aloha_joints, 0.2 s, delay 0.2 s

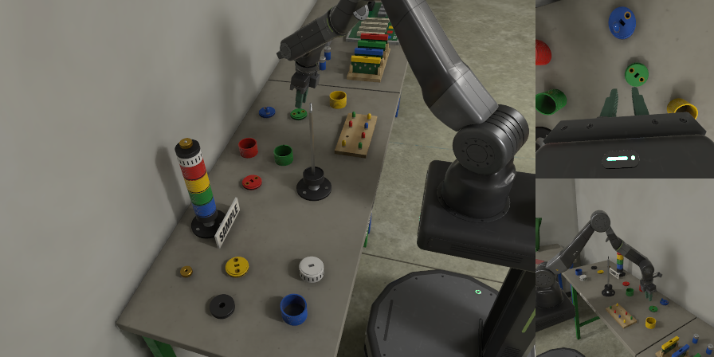R joints 25 53 73 5 44 -22, 590 -307 84, 18 -2 -98, -12 -99 -1, 25. Torso joints 520. Base. Camera 200 856 911, 31 -66 -69, -94 -34 -10
[0.442, 0.919, 1.277, 0.088, 0.776, -0.375, 0.22, 0.520, 0.000, 0.000, 0.000]

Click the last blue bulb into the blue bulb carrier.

[0.500, 0.802, 1.534, 0.083, 0.635, -0.331, 0.22, 0.520, 0.000, 0.000, 0.000]
